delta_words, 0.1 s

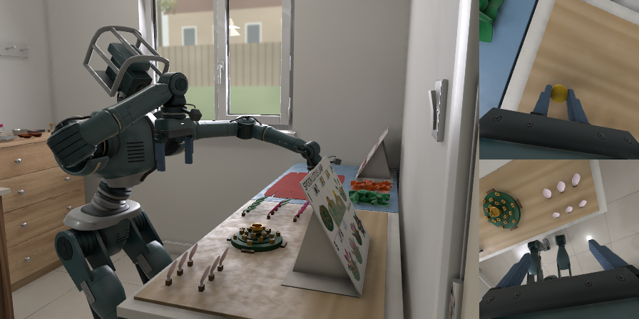R -173 201 1111, 0 100 0, -48 0 -88, 110. L 343 437 1584, 34 94 -7, -22 0 -97, 29. Base. Camera 496, 0 17 99, 100 0 0

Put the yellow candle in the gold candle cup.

R right 0 L left 22 up 30 near 19 cw 1 close 5 B500500500
